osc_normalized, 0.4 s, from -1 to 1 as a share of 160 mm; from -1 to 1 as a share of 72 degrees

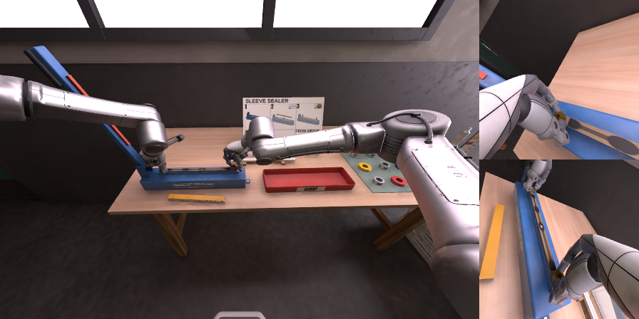R 635 23 90, 0 -1 -100, 64 77 -1, 4, tips 17 36 121, 19 65 123, 7 47 73, -11 44 64. L 625 324 91, 1 -2 -100, -64 -77 1, 4, tips 17 -36 122, 19 -65 123, 7 -47 73, -11 -44 64. Base. Head 0 40. Camera 142 0 552, 76 0 -65, 0 -100 0

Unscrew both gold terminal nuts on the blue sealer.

[0.013, 0.001, 0.004, -0.008, 0.003, 0.467, 1.00, 0.002, -0.002, 0.002, 0.006, -0.004, 0.004, 0.000, 0.006, -0.023, 0.000, 0.006, -0.017, -0.009, -0.002, 0.001, 0.001, 0.004, 0.470, 1.00, 0.000, -0.006, 0.002, 0.000, 0.000, 0.000, 0.000, -0.006, -0.023, 0.000, -0.006, -0.017, 0.000, 0.000, 0.000, 0.000, 0.000]
